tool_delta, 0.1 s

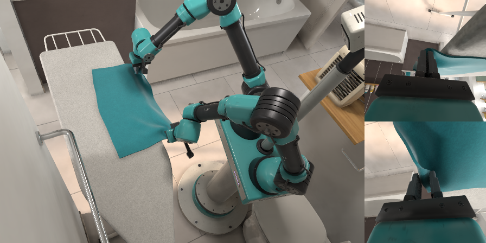R -17 1033 952, -1 100 0, -90 -1 -44, 21. L 158 1038 595, -20 88 42, -90 0 -44, 3. Camera 1939, 16 83 53, 98 -19 0

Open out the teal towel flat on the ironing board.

R500500500500499500536 L500500500500500499540
